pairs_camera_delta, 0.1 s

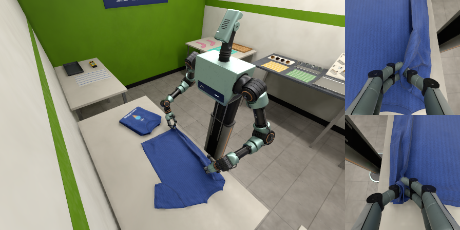R 14 111 1444, 34 89 30, -75 44 -49, 0, tips 0 -4 145, 12 5 148, -12 4 146. L 245 373 1092, -21 43 88, 86 -34 37, 0, tips 0 7 146, 12 -6 148, -12 -6 147. Base. Camera 1895, 0 -75 -67

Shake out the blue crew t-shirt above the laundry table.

R: position x=-3 y=+4 z=+1 rotation rx=+0.0 ry=+0.0 rz=+0.0 grip=+1 thumb thumb_x=+0 thumb_y=+30 thumb_z=-20 index index_x=+0 index_y=-26 index_z=-16 middle middle_x=+0 middle_y=-25 middle_z=-14 | L: position x=-16 y=+17 z=+1 rotation rx=+0.5 ry=-0.7 rz=-0.3 thumb thumb_x=+0 thumb_y=-33 thumb_z=-21 index index_x=+0 index_y=+26 index_z=-15 middle middle_x=+0 middle_y=+25 middle_z=-14 | base forward=+0 left=+0 turn_left=+0.0
